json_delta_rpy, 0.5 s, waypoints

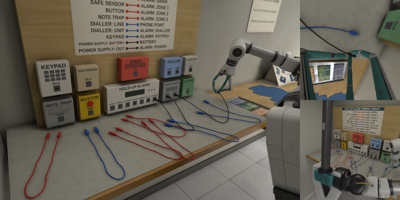R 564 -413 72, 30 -16 -94, 84 -43 34, 15, tips 0 -19 167, 10 5 201, -10 5 201. Base. Camera -26 717 495, 67 -63 -39, -67 -74 5

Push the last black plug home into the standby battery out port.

{"arm": {"position": {"x": 76.6, "y": 95.4, "z": 0.6}, "rotation": {"roll": 0.0, "pitch": 0.2, "yaw": 14.3}, "grip": 0.00, "thumb": {"thumb_x": 0.0, "thumb_y": -0.4, "thumb_z": -0.8}, "index": {"index_x": -12.2, "index_y": -2.5, "index_z": -3.9}, "middle": {"middle_x": 12.9, "middle_y": -2.2, "middle_z": -4.0}}}
